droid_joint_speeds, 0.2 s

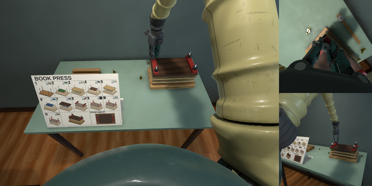R joints 131 4 -5 89 1 -42 -22, 834 -302 176, 0 0 -100, 26 -97 0, 23. Torso joints 681. Head -14 52. Camera 123 -19 723, 60 -15 -78, -25 -97 0

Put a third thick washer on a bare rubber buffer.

[0.00, 0.00, 0.00, 0.00, 0.00, 0.00, 0.00, 0.63, 0.000, 0.00, 0.00]
